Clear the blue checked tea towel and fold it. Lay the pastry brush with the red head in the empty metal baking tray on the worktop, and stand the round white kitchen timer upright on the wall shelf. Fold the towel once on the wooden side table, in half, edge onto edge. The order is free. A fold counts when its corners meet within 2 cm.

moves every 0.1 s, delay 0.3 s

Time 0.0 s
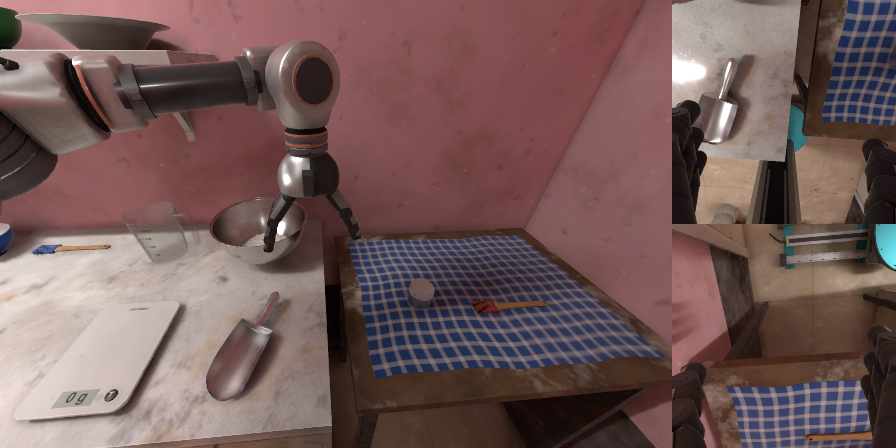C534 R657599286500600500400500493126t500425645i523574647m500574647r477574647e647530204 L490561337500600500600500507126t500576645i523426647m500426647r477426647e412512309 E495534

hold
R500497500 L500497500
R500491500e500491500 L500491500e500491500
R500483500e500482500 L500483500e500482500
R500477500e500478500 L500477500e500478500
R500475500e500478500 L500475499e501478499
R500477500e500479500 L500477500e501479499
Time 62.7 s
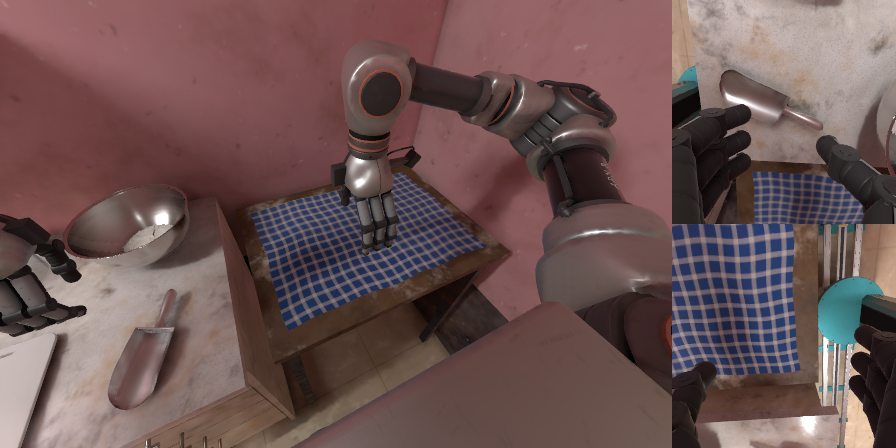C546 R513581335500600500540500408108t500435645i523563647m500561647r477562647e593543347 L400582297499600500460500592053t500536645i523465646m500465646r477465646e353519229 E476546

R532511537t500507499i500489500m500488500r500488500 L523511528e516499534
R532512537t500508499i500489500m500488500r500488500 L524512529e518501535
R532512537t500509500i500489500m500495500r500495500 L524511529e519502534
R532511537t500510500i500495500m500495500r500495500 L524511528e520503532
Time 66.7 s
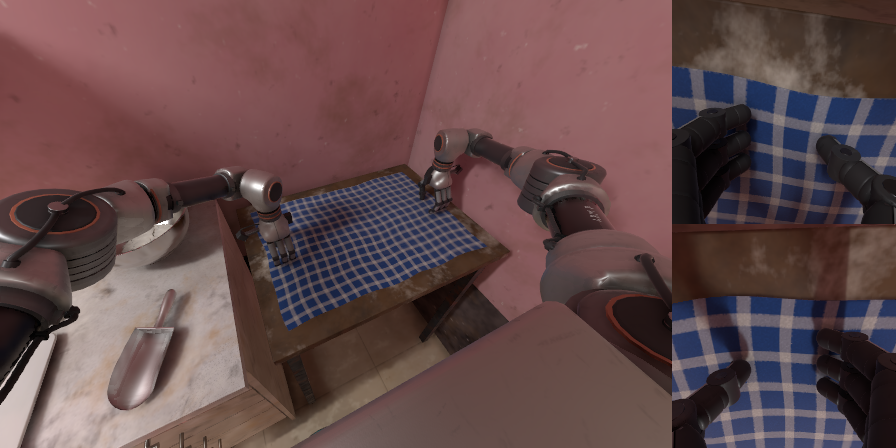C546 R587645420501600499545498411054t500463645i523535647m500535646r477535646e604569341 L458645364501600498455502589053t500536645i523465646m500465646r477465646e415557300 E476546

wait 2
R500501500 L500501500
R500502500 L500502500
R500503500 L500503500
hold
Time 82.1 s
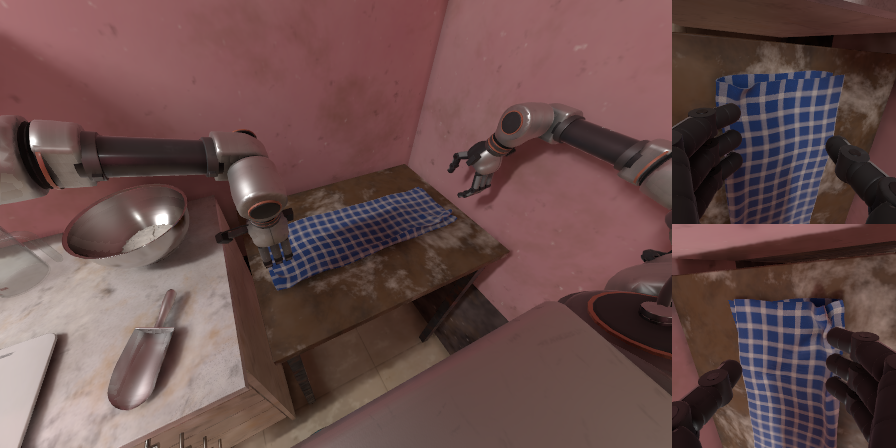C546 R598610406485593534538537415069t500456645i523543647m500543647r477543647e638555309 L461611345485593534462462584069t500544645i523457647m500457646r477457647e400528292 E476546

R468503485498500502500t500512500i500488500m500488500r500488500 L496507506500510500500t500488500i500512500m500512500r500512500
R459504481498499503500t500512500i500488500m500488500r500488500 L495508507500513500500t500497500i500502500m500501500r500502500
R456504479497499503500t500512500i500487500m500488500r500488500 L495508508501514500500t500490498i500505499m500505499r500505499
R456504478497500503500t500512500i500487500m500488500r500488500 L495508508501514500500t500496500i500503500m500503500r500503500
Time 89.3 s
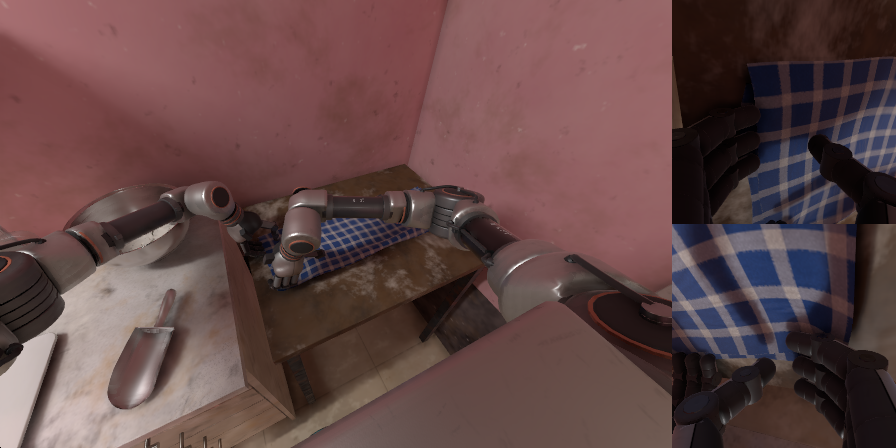C546 R460643343461591515531528409013t500484645i523512645m500515646r477515647e565590348 L447643371536592518583460539039t500529645i523472646m500472646r477473647e390572288 E476546

hold
Ri500510503 L499502500
Ri500511503
Ri500512503
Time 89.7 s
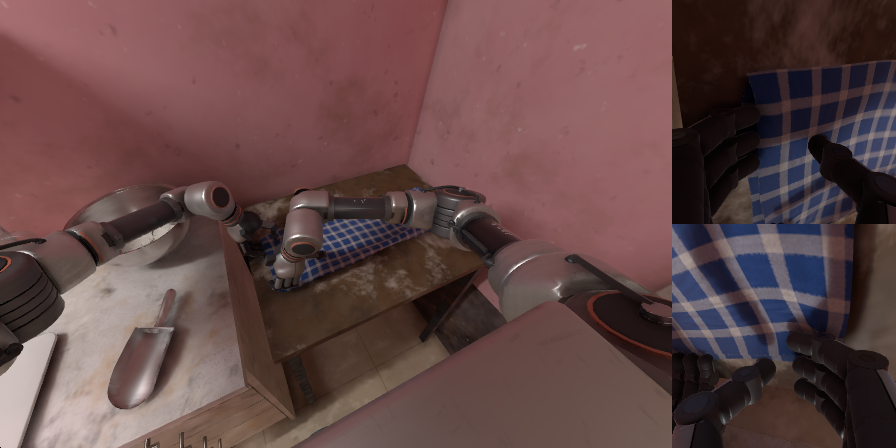C546 R461643342461591515531528409013t500484645i523512646m500515646r477515647e566590347 L447643371536592518583460539039t500529645i523472647m500472647r477473647e390572288 E476546

R500500501t500496500i500516503m500504500r500504500 L498501501t500504500i500494500m500493500r500492500
R500495501t500490500i500523502m500510500r500510500 L498497500t500509500i500487500m500486500r500485500
R500488501t500485500i500530501m500515500r500515500 L497491500t500514500i500480499m500479499r500478499
R502481501t500482500i500532498m500517500r500517500 L497483500500500499500t500512500m500480499r500479499
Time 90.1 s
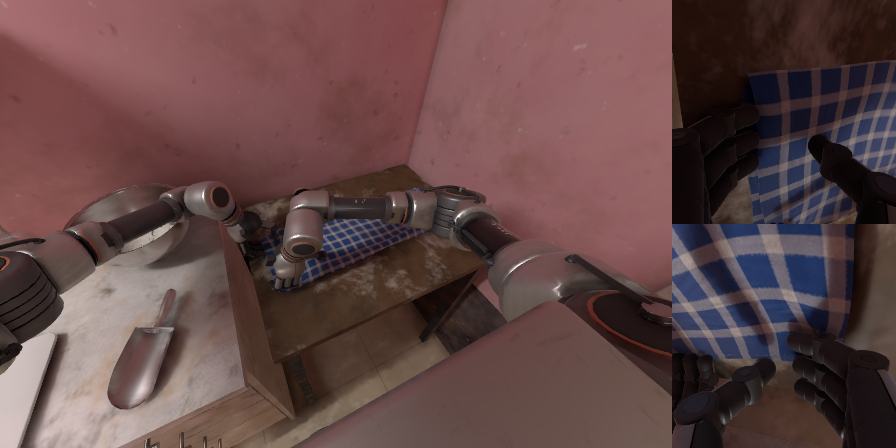C546 R461643342461591515531528409013t500484645i523512646m500515646r477515647e566590347 L447643371536592518583460539040t500529645i523472647m500472647r477472647e390572288 E476546

R506476502500501500500t500481500i500519498m500518500r500518500 L498478499500499499500i500495500m500493500r500493500
R513472505501501498500t500484500i500505499m500514500r500514500 L499475498499497501500i500502500m500503500r500503500
R520471510503500496500i500496501m500509500 L500475497499494502500m500506500r500507500
R530475514504500493500 L501476497498491504500m500505500
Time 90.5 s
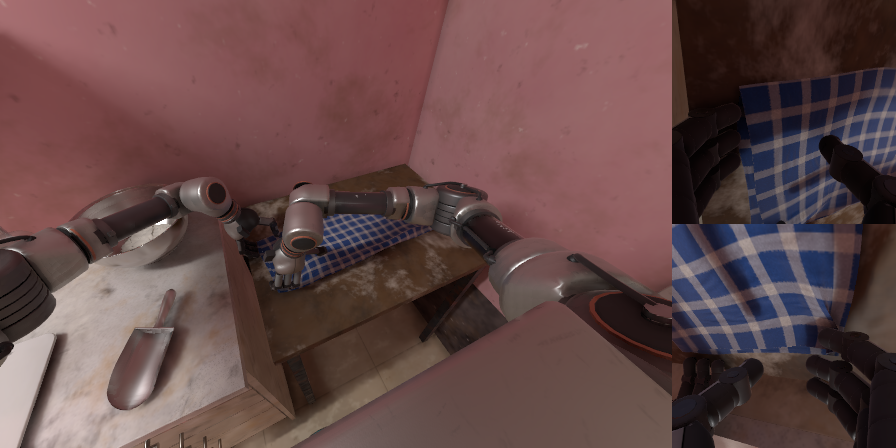C546 R462637342461591515531528409045t500468645i523545647m500531647r477531647e567586348 L446637371537591518582459540073t500542645i523453646m500451646r477450646e388568287 E476546

R537477516505501492500 L502477497497488506500
R540477518505501492500t500499500i500498500 L504478497497487507500
R540477518505500491500e526474501 L505479495498487507500
R541479519506500491500r500501500 L505482493498487505500
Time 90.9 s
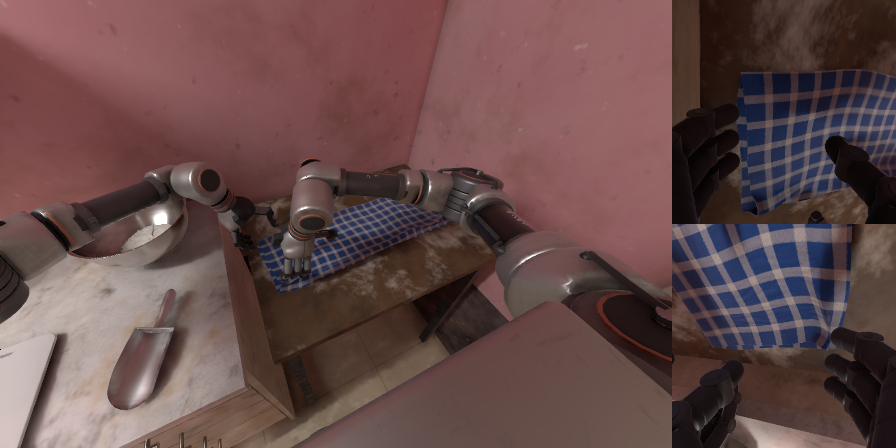C546 R473625347468593520532530410068t500456645i523544647m500542647r477542647e575577350 L446627370530593520579464550070t500544645i523456646m500456646r477456646e387558288 E476546

R541481519505500492500 L504486492498486504500
R542484520504500493500 L504491493499486502500
R544488521504501494500 L505494494501486500500
R545493521 L505495494501485499500
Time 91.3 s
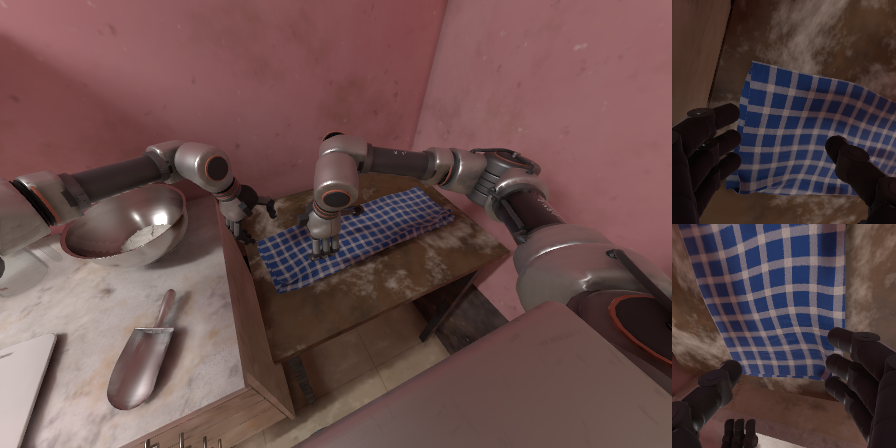C546 R492615355480594528536533413069t500456645i523543647m500542647r477542647e587568349 L448618367517596522569472566069t500544645i523456646m500457647r477456646e388547289 E476546

R545496522 L504496493501485499500
R545499522 L505496493501485499500
R546500522 L505496493501485499500e503486500
R546500522501500500500 L505497492501485499500
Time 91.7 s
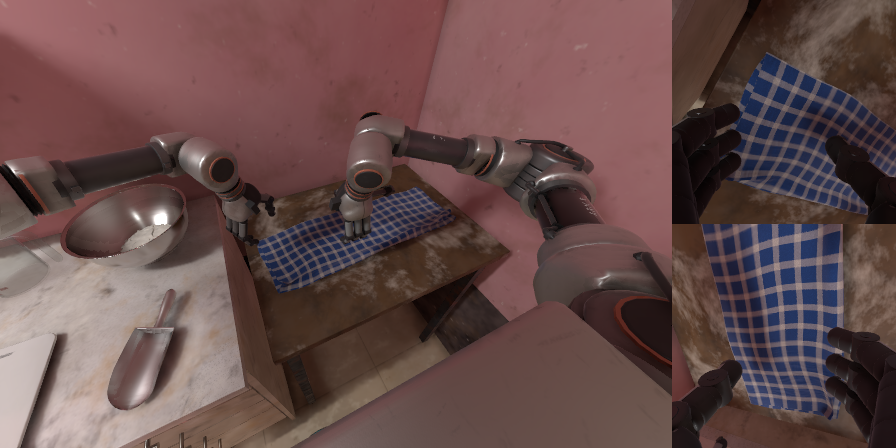C546 R511610364486594531538534414069t500456645i523543647m500542647r477543647e605563341 L450615364512596526553472580069t500544645i523456646m500457647r477456646e388543288 E476546

R545500522 L506497492501485499500
R545501522 L506498492501485499500
R545501523 L505498492501486500500
R545500522 L506497491501486500500
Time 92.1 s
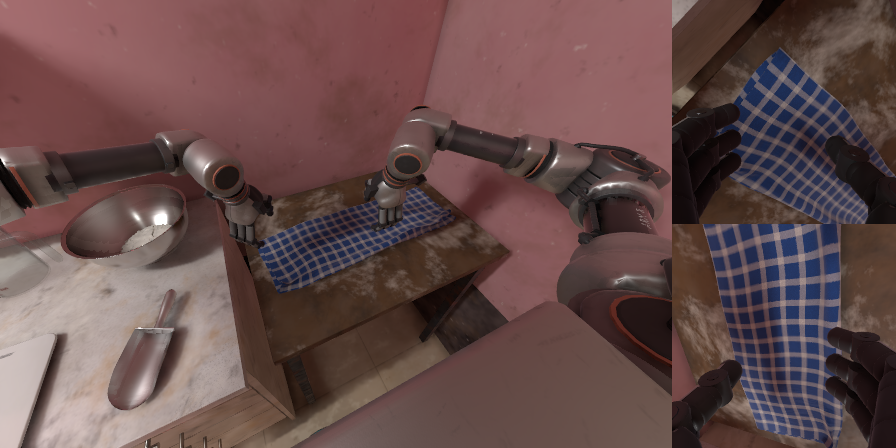C546 R532610374485594532538535414069t500456645i523543647m500542647r477543647e621561329 L452614361506595531532469589069t500544645i523456646m500457647r477456646e389537288 E476546

R546500522501500500500 L506497491501485499500
R546500522 L506498492501485499500
R545500522 L506498492502485499500
R545500522 L505498492501485499500
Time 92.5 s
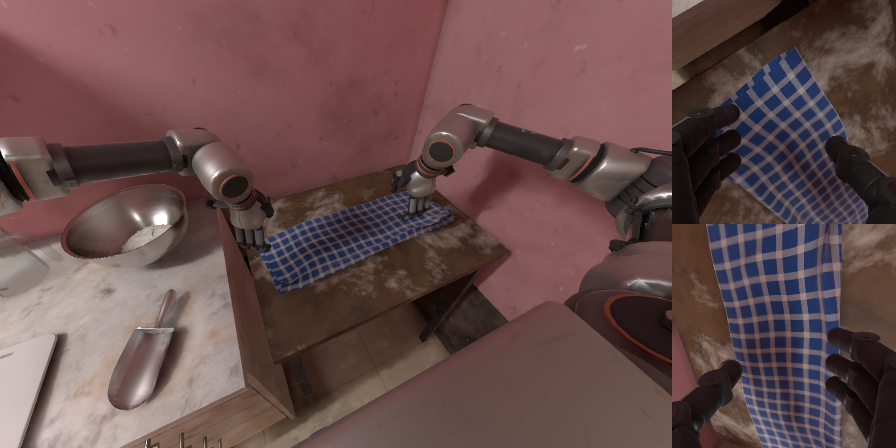C546 R552610384485594532538535414069t500456645i523543647m500542647r477543647e631557318 L454612357500594533511467594069t500544645i523456646m500457647r477456646e392533289 E476546

R545501522501500500500 L505497492501485499500
R545500522 L506497492501485499500
R544500521 L506498492501486500500
R540501519 L505498493501487500500
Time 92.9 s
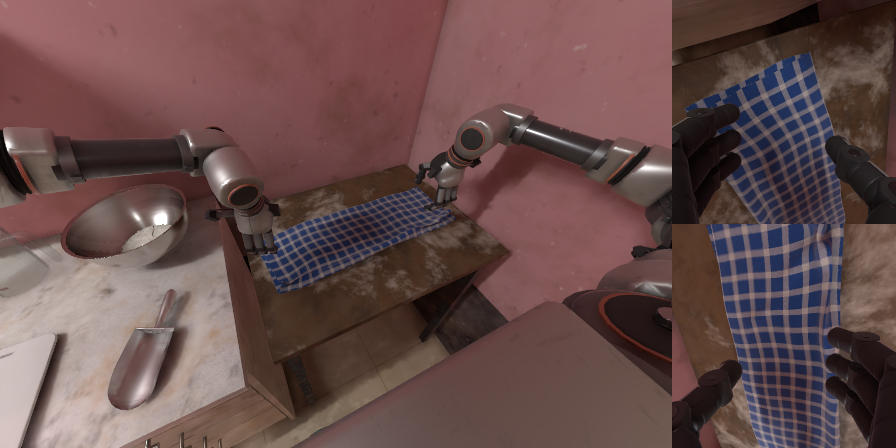C546 R572610394485593533538536415069t500456645i523543647m500542647r477543647e636555311 L456612353494594535488465593069t500544645i523456646m500457647r477456646e395529290 E476546

R533500516501501500500 L504498494501489499500
R525500513 L503498496501491499500e507493501
R518500509 L502499497500494500500
R509500504 L501500498500497500500
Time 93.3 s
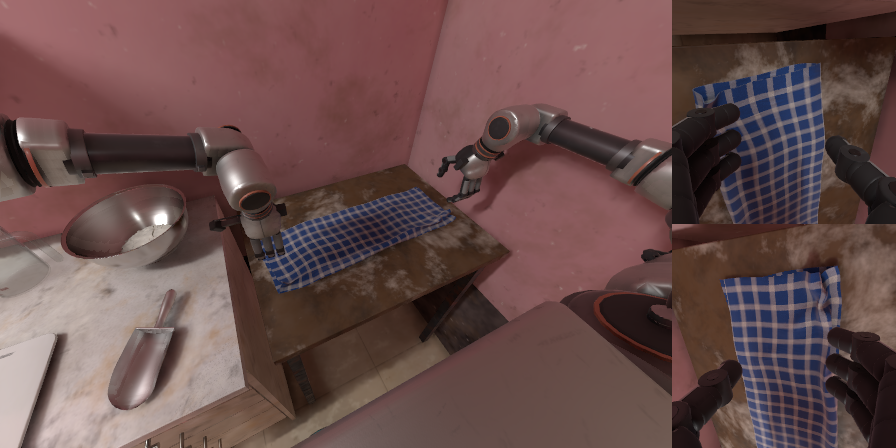C546 R589611402485593533538536415069t500456645i523543647m500542647r477543647e638554309 L458611350488593535471463588069t500544645i523456646m500457647r477456646e398527291 E476546

hold
hold
hold
hold
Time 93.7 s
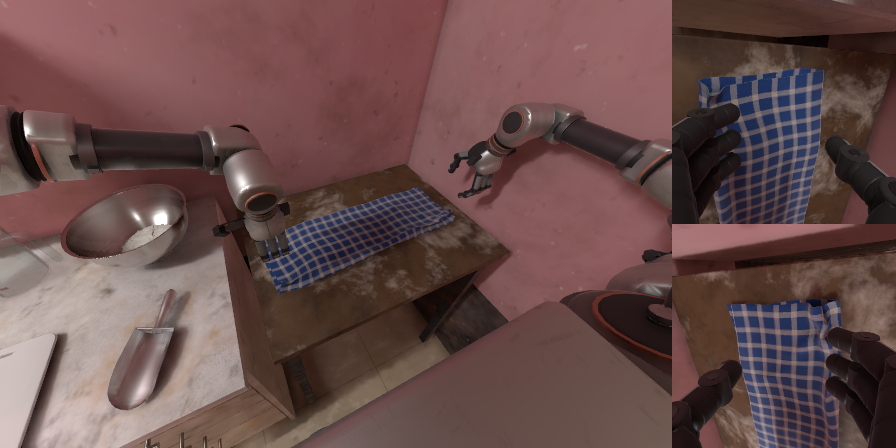C546 R598610406485593534537537415069t500456645i523543647m500542647r477543647e638554309 L459610349485593535462462584069t500544645i523456646m500457647r477456646e400525291 E476546

hold
hold
hold
R500500500 L500500500
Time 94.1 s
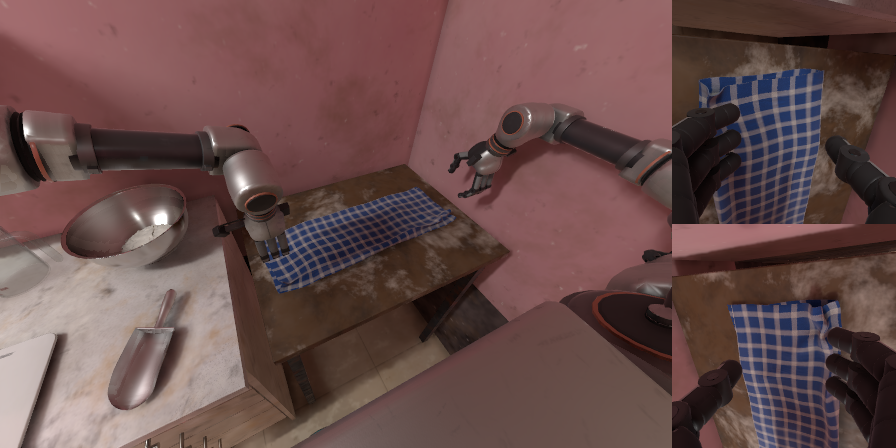C546 R598610406485593534537537415069t500456645i523543647m500542647r477543647e638554309 L459610349485593534462462584069t500544645i523456646m500457647r477456646e401525291 E476546

hold
hold
hold
hold
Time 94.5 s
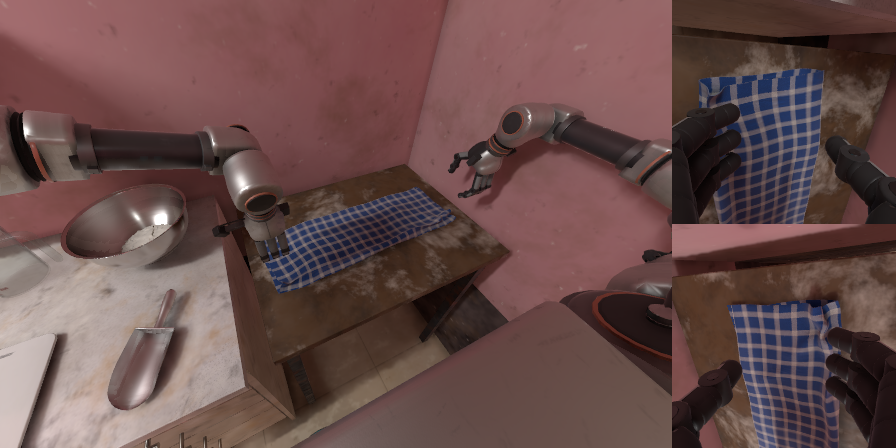C546 R598610406485593534537537415069t500456645i523543647m500542647r477543647e638554309 L459610349485593534462462584069t500544645i523456646m500457647r477456646e401525291 E476546

hold
hold
hold
hold
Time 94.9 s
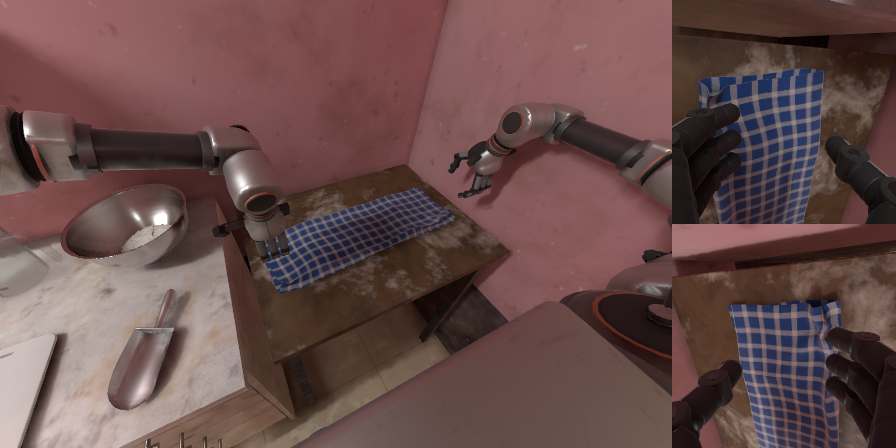C546 R598610406485593534537537415069t500456645i523543647m500542647r477543647e638554309 L459610349485593534462462584069t500544645i523456646m500457647r477456646e401525291 E476546

done
